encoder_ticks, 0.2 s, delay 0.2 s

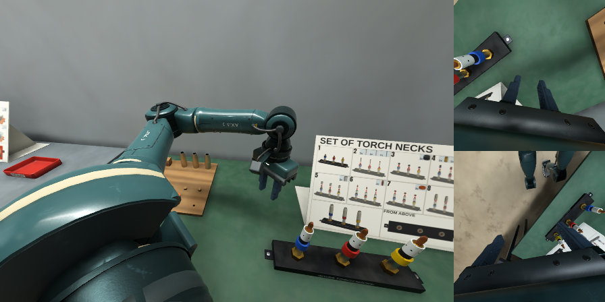R joints 114 48 -67 118 -53 116 -98, 300 -185 340, 0 0 -100, 0 100 0, 110. L joints 95 60 -86 120 -84 95 -126, 387 238 148, 1 0 -100, 11 99 0, 35. Torso joints 375. Base. Head 50 32. Camera 87 69 485, 55 65 -53, 77 -64 0
3348,2591,1286,3391,1445,3363,938,110,3124,2733,1069,3416,1087,3132,618,35,375,0,0,2048,2616,2411

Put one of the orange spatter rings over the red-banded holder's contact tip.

3349,2591,1286,3391,1445,3363,938,110,3091,2981,1077,3519,1067,3123,601,35,375,0,0,2048,2615,2411
